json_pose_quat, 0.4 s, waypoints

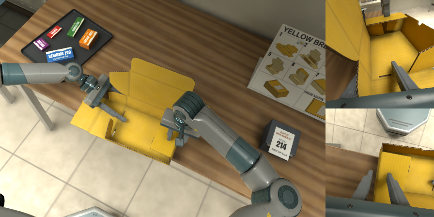R 554 -136 882, 0 0 -100, -7 100 0, 39. L 603 92 800, 3 -87 -49, -100 -2 -2, 65. Base. Camera 165 -174 1861, 43 12 -89, 43 -90 9
{"right": {"position": [0.554, -0.136, 0.882], "rotation": [0.001, 0.036, -0.999, -0.001], "gripper": 0.039}, "left": {"position": [0.603, 0.092, 0.800], "rotation": [0.348, 0.614, -0.606, 0.367], "gripper": 0.065}, "base": [0.000, 0.000, 0.000]}

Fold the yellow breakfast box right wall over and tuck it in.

{"right": {"position": [0.558, -0.134, 0.870], "gripper": 0.040}, "left": {"position": [0.602, 0.091, 0.793], "rotation": [0.342, 0.613, -0.611, 0.366]}}
